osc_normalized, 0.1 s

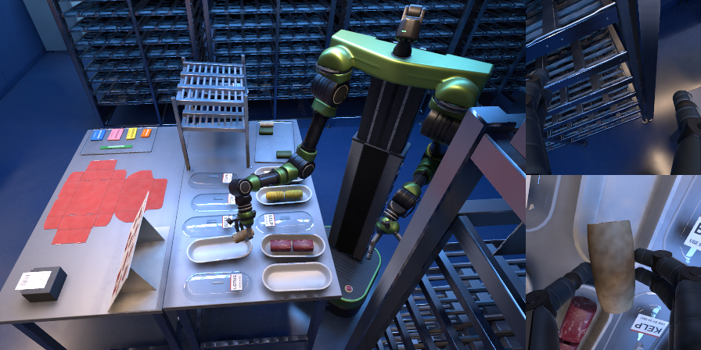R 569 -318 112, 12 -7 -99, -41 -91 2, 41, tips 0 -30 145, 12 29 146, -12 29 147. L 379 249 204, 73 46 -51, 32 -88 -35, 126, tips 0 75 145, 12 -74 147, -12 -74 147. Base. Camera 1212 237 1289, -59 -41 -69, -57 82 0

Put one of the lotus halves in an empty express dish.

[0.092, -0.096, -0.009, 0.000, -0.006, -0.071, 0.57, 0.000, 0.000, 0.000, 0.000, 0.000, 0.000, 0.000, 0.000, 0.000, 0.000, 0.000, 0.000, 0.000, 0.000, 0.000, -1.00, 0.000, 0.000, 0.000, 0.000, 0.000, 0.000, 0.000, 0.000, 0.000, 0.000, 0.000, 0.000]
